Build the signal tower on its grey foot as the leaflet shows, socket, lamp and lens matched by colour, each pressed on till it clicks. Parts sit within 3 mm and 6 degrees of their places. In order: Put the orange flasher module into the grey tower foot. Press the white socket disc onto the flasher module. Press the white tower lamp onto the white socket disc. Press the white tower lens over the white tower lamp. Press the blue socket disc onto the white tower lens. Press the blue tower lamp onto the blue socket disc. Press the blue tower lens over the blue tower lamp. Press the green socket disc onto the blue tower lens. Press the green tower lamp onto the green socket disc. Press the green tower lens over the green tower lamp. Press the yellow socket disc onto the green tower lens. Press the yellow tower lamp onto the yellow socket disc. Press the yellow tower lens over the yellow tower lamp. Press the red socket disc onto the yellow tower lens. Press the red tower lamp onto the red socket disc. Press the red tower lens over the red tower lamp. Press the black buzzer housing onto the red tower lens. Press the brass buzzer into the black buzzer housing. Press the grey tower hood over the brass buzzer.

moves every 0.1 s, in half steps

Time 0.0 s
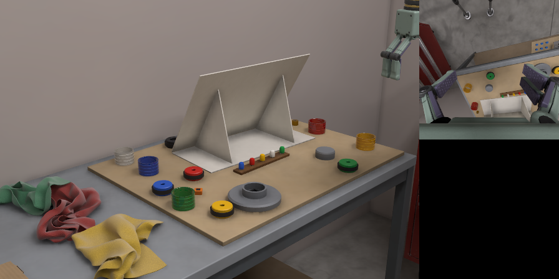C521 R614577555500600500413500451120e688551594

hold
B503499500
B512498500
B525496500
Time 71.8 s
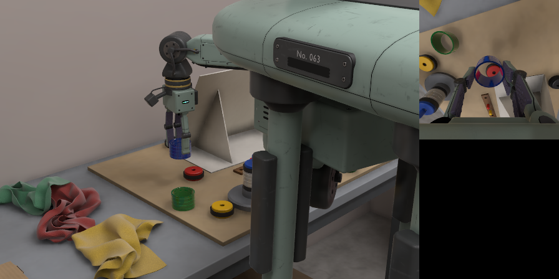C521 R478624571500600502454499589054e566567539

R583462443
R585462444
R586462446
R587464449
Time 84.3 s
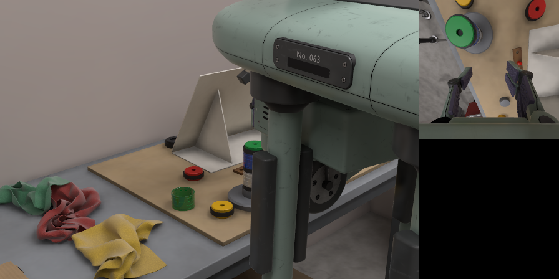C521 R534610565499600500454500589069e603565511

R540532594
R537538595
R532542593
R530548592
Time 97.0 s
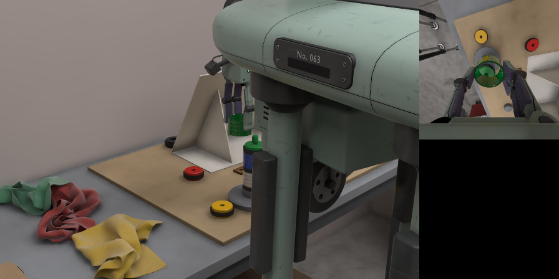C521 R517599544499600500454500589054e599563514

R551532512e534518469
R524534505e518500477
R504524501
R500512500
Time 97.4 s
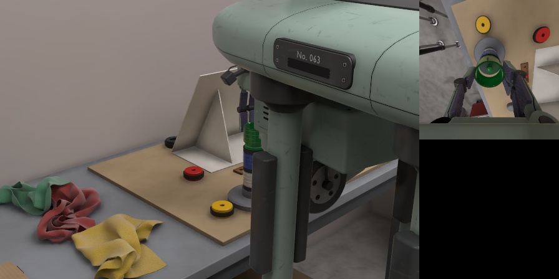C521 R524605545500600500454500589054e604565510

hold
R500500500
hold
R500504500
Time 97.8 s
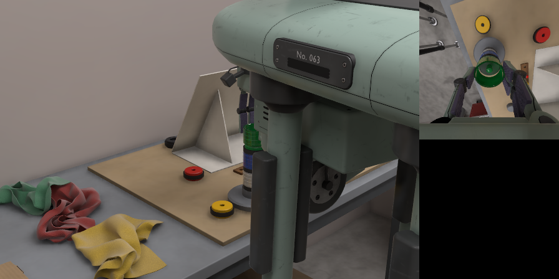C521 R524606545500600500454500589054e604566510

R500510500
R500516500
R500518500
R500516500
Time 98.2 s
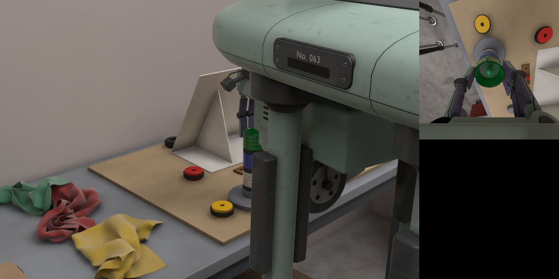C521 R524608545500600500454500589054e605567510

R500516500
R500518500500502500500
R500520500
R500512500
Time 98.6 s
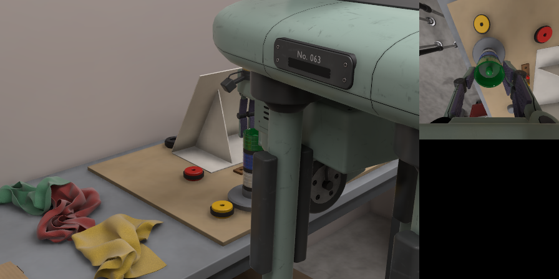C521 R524609545500600501455499589054e605567510

R500502500
R500496500
hold
hold
R500500500500500500500
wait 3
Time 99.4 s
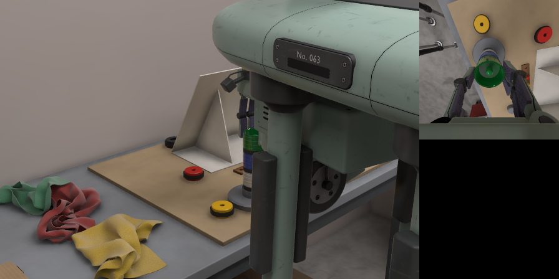C521 R524609545500600501454499589054e605567510

R500500500500500500516
hold
hold
hold
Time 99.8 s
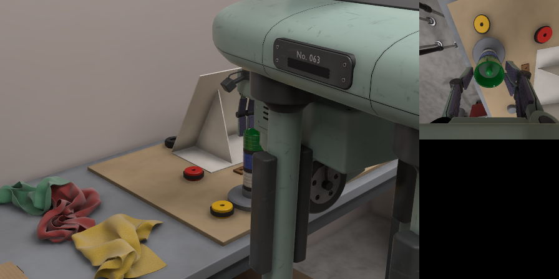C521 R524609545500600501454499589068e605567510

hold
hold
R498492499
R493474497
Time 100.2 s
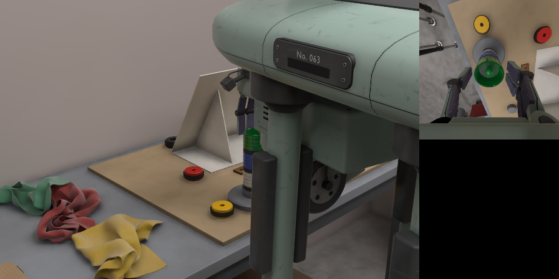C521 R524607545500600501454499589070e605567510

R478472491
R448496479
R428530469
R433562462
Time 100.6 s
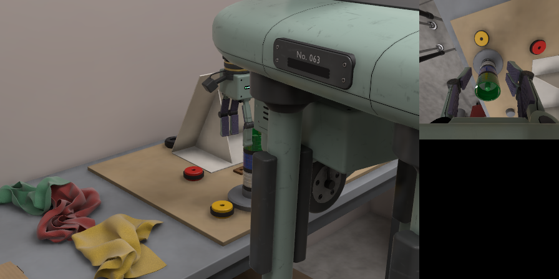C521 R512609540500600501454500589070e599563515

R449580460
R465588460
R474590464499500502500
R483588467
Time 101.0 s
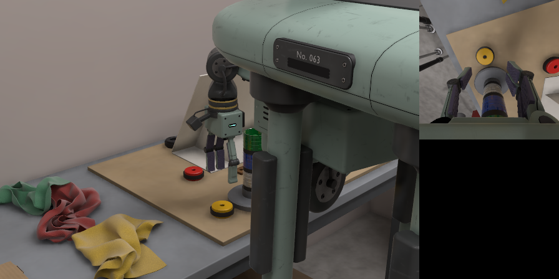C521 R505626533500600500454500589070e595567521

R491574475
R498550484
R501530492
R501514498
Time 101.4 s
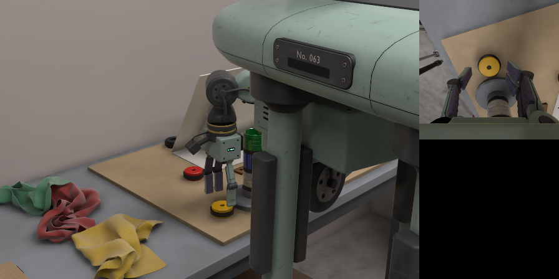C521 R504638529500600500455500589070e594572523

hold
hold
R498520499500500500494
R497538501
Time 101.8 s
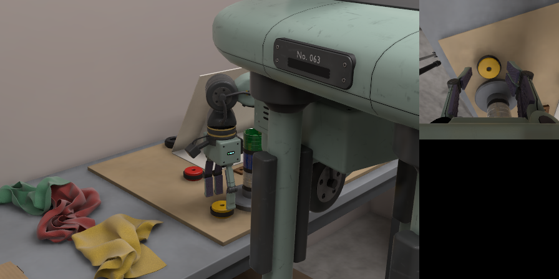C521 R504642529500600500455500589067e594573524

R497536501
R500520500
R500508500
R500504500
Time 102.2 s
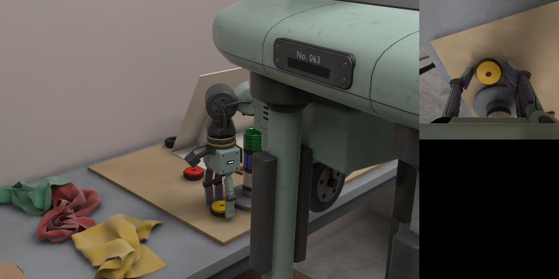C521 R504646529500600500454500589064e594575525

hold
hold
R500500500500500500481
hold
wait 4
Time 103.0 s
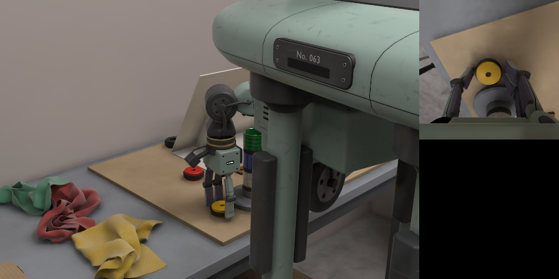C521 R504646529500600500454500589060e594575525

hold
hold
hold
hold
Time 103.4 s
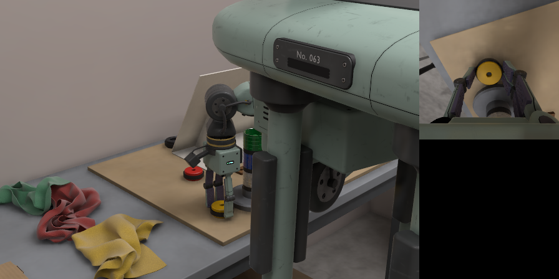C521 R504646529500600500454500589054e594575525

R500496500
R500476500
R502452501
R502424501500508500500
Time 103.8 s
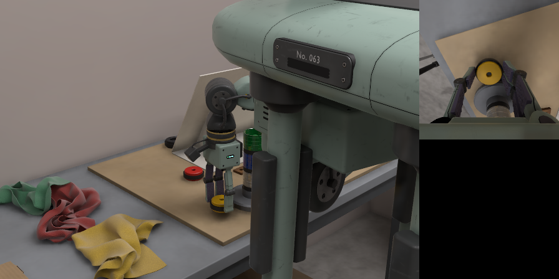C521 R504642529500600500455500589054e594573524

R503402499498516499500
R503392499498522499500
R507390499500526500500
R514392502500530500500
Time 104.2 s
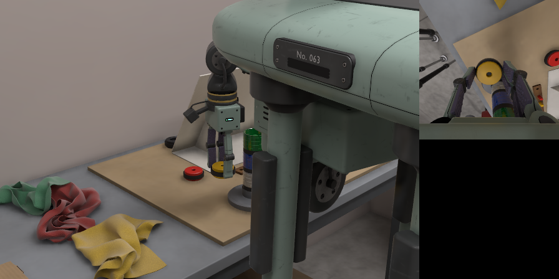C521 R505618529500600501469499595056e595562519

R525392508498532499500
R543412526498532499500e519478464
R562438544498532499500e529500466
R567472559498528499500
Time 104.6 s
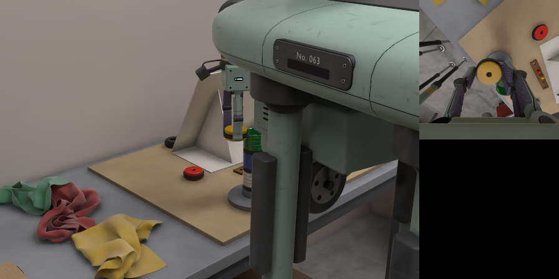C521 R514599534499600500492500600054e599557510

R563496564501522498500
R543510550501514498500
R524514531501510498500
R512510518
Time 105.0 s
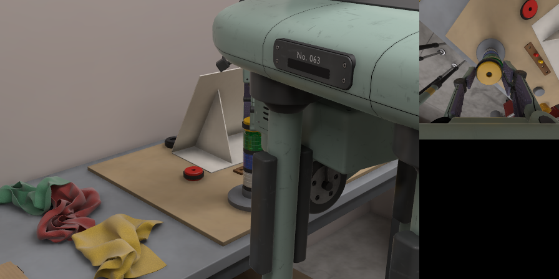C521 R523600545500600499504501600054e603560508

hold
hold
hold
R498506499
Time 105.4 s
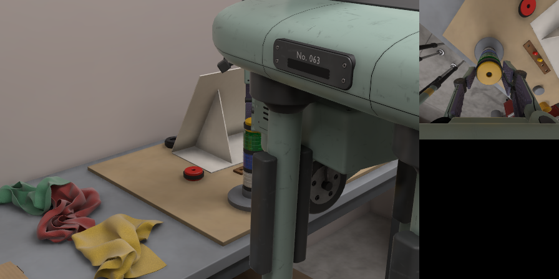C521 R524600545500600500505500600054e603560508

R498514499
R498518499
R500518500
R500516500
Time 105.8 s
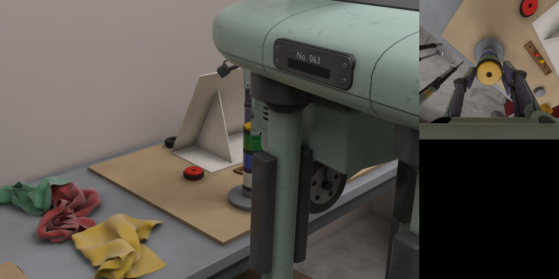C521 R524603545500600500505500600054e604561508

R500518500
R500520500
hold
R500508500
R500500500
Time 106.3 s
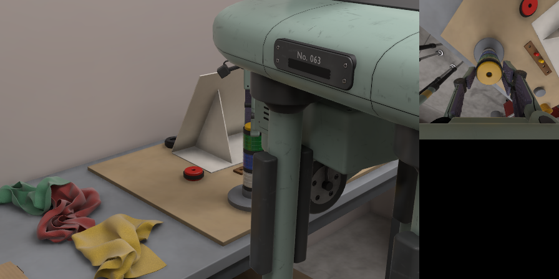C521 R524603545500600501505499600054e604561508

R500498500
hold
hold
R501498498500500500514
hold
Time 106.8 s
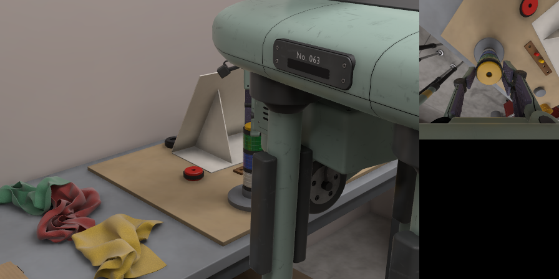C521 R524603545500600500505500600055e604561508

hold
hold
R499500502
hold
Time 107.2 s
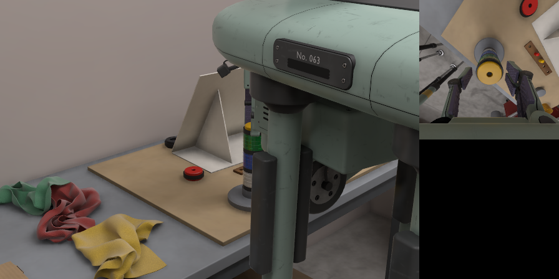C521 R524603545500600500505500600068e604561508

R501490503
R506474507
R514466525
R525466555
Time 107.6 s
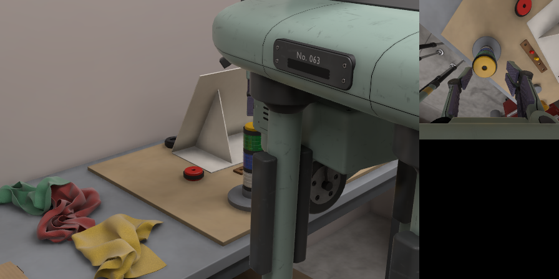C521 R526597549500600500505500600068e603560508

R531480579
R530502592
R523526593
R517540591
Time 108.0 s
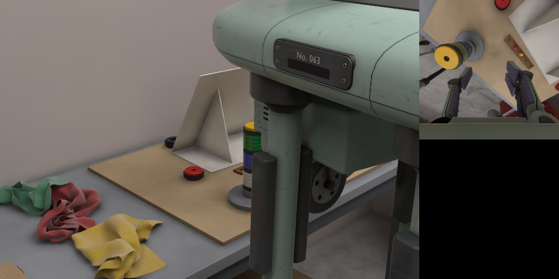C521 R531599569500600499505501600068e599562514

R515550586
R512558582
R507564578
R506570576
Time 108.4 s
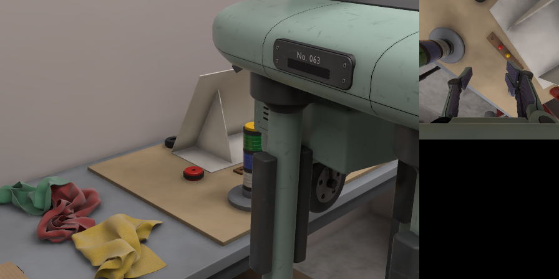C521 R533611587500600499505501600068e594569522

R505576569
R503582566
R502580555
R501578541
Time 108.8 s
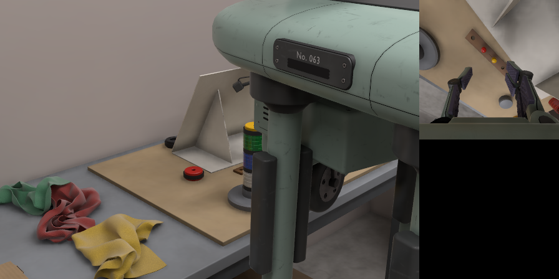C521 R534628600500600499505501600068e589577529

R498564525
R499546513
R499528504
hold
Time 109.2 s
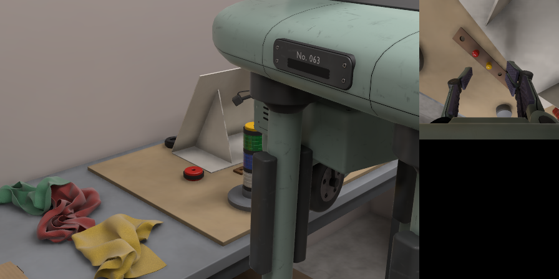C521 R534637602500600500505500600068e588583531

hold
hold
R498510499500500500460
R496522499500500500460
R496532499500500500460
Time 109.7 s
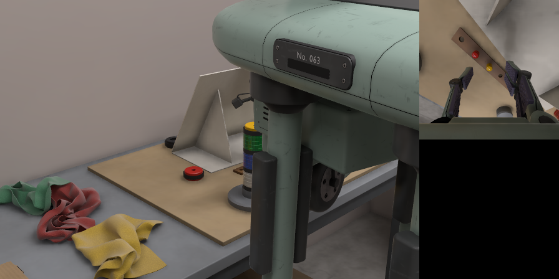C521 R534639602500600500505500600062e589584531

R497532501500500500464
R500524500
R500512500
R500504500
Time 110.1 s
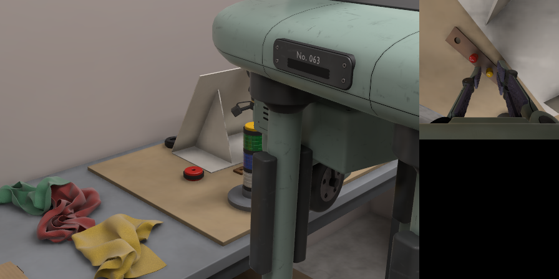C521 R533644602500600500505500600028e589586531

R500502500
hold
hold
R500500500500500500480
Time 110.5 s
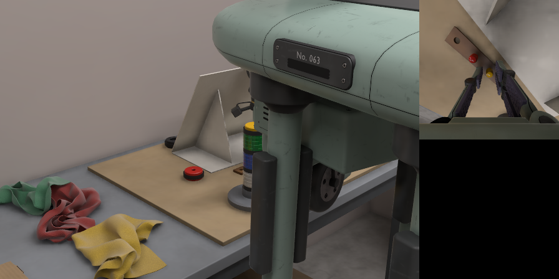C521 R533645602500600500505500600026e589586531

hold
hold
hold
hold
